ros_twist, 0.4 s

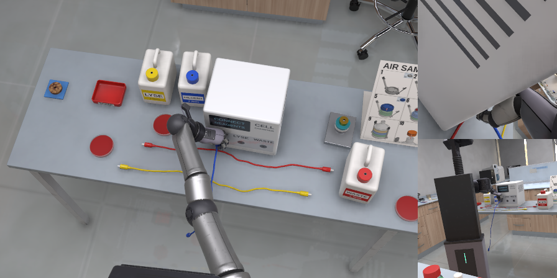R 626 -237 926, 5 -13 -99, -33 -94 10, 10, tips 9 26 105, 13 49 106, 4 48 106, -11 42 101. Base. Camera -104 -121 2538, 42 -5 -91, -23 -97 -6

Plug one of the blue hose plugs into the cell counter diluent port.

twist: {linear: {x: 0.000, y: 0.000, z: 0.000}, angular: {x: 0.00, y: 0.00, z: 0.00}}
gripper: {position: 0.000}
thumb: {thumb_x: 0.000, thumb_y: 0.000, thumb_z: 0.000}
index: {index_x: 0.000, index_y: 0.000, index_z: 0.000}
middle: {middle_x: 0.000, middle_y: 0.000, middle_z: 0.000}
ring: {ring_x: 0.000, ring_y: 0.000, ring_z: 0.000}
cmd_vel: {linear: {x: 0.000, y: 0.000}, angular: {z: 0.000}}
